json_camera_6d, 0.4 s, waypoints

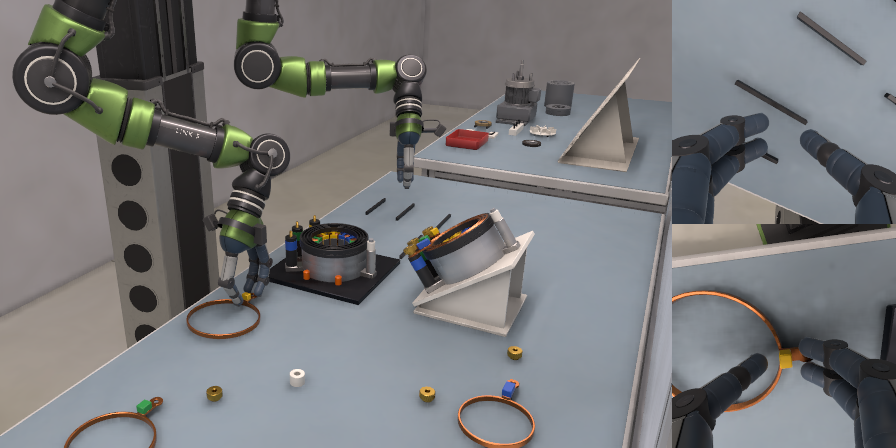R -158 118 1119, 0 92 39, 49 -33 80, 26, tips 0 -22 146, 12 21 146, -12 21 147. L 163 -106 1487, 0 92 38, -3 38 -92, 26, tips 0 22 146, 12 -21 147, -12 -21 147. Base. Camera 1365, 0 -92 -38
{"right": {"position": [-0.158, 0.118, 1.119], "rotation": [-0.870, -0.192, 0.453, 0.492, -0.335, 0.804], "gripper": 0.026, "thumb": [0.000, -0.022, 0.146], "index": [0.012, 0.021, 0.146], "middle": [-0.012, 0.021, 0.147]}, "left": {"position": [0.163, -0.106, 1.487], "rotation": [1.000, 0.011, -0.025, -0.027, 0.381, -0.924], "gripper": 0.026, "thumb": [0.000, 0.022, 0.146], "index": [0.012, -0.021, 0.147], "middle": [-0.012, -0.021, 0.147]}, "base": [0.000, 0.000, 0.000]}

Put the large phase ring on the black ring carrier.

{"right": {"position": [-0.159, 0.121, 1.121], "rotation": [-0.870, -0.193, 0.453, 0.492, -0.334, 0.804], "gripper": 0.021, "thumb": [0.000, -0.017, 0.146], "index": [0.012, 0.017, 0.146], "middle": [-0.012, 0.017, 0.147]}, "left": {"position": [0.163, -0.106, 1.488], "rotation": [1.000, 0.011, -0.025, -0.027, 0.381, -0.924], "gripper": 0.026, "thumb": [0.000, 0.022, 0.146], "index": [0.012, -0.021, 0.147], "middle": [-0.012, -0.021, 0.147]}, "base": [0.000, 0.000, 0.000]}
